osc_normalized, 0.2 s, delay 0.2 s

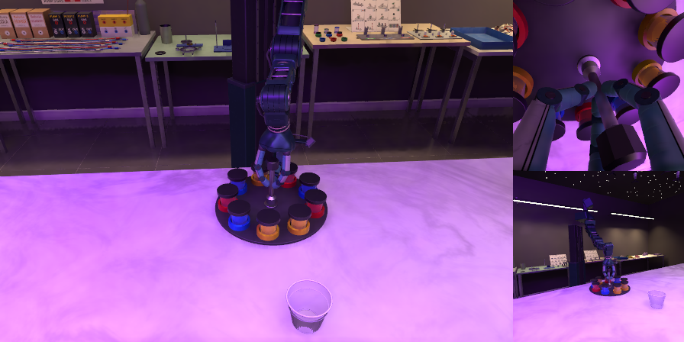R 415 -440 85, 12 -27 -96, 41 -86 30, 8, tips 0 -11 152, 11 6 152, -12 7 152. Base. Camera 1013 -1058 671, -62 57 -54, 68 73 0

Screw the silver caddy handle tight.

[0.004, 0.001, -0.001, 0.007, -0.002, -0.700, 1.00, 0.000, 0.000, 0.000, 0.000, 0.000, 0.000, 0.000, 0.000, 0.000, 0.000, 0.000, 0.000]
